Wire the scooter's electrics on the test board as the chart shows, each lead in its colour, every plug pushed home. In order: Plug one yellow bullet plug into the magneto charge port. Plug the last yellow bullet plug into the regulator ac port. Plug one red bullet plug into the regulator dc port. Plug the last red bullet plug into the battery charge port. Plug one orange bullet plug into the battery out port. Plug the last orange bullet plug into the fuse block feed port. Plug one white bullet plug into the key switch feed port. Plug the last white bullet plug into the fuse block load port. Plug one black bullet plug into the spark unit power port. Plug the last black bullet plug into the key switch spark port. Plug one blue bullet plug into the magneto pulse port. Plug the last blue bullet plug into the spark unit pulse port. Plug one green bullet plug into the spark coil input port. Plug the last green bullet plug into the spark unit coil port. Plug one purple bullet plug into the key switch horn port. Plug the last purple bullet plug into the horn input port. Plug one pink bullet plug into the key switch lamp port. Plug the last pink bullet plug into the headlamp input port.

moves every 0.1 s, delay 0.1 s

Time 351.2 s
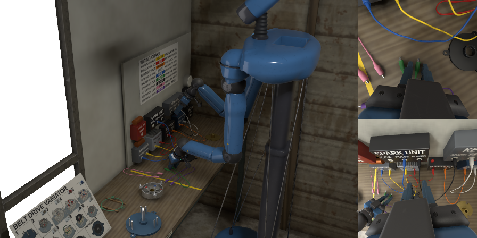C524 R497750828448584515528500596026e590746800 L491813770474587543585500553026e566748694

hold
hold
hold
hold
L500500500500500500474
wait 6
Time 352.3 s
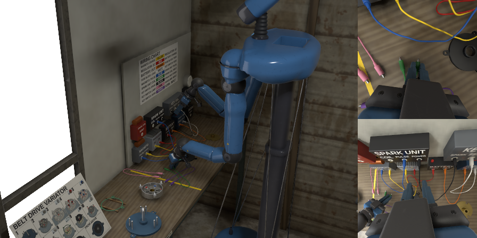C524 R497750828448584515528500596026e590746800 L491813770474587542585500553011e566748694

hold
L500494499
L500486499
L500480497
L499476494500499500500
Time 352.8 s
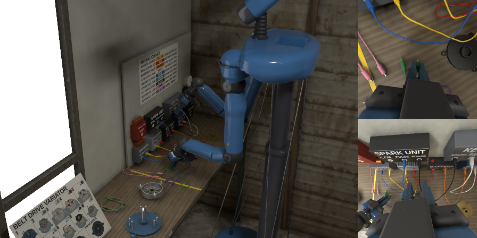C524 R497750828448584515528500596026e590746800 L491808770474587542585500553011e567748693

L497473490501499500500
L495472487501499500500
L494475482500498500500
L492478479500497500500
L491480477501497501500
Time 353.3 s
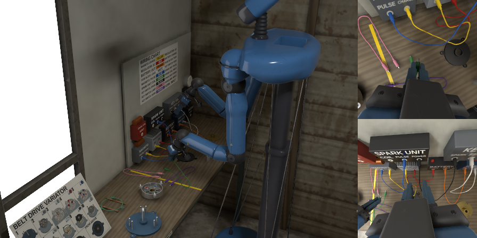C524 R497750828448584515528500596026e590746800 L488793761472586543583499555011e571747692

L492482476500496501500
L492483475500496500500
L491484474500496500500
L490485473500496501500
L491486473500496500500
